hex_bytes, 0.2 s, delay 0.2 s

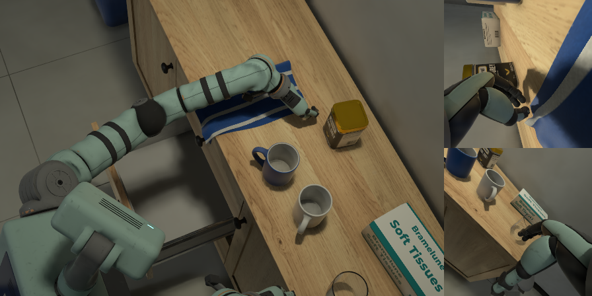R 180 1250 237, 0 100 0, 91 0 41, 81, tips 13 -10 103, 18 89 104, 3 90 105. L 329 1383 774, 55 74 38, -61 5 79, 8, tips 13 -31 103, 18 -49 104, 4 -53 104. Camera 2200, 7 90 42, 100 -8 0

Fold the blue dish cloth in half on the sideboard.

8008008008008008000008008008008008008008008008007E389F6E979C87674992D80686F7FD8007937FE7FC797802
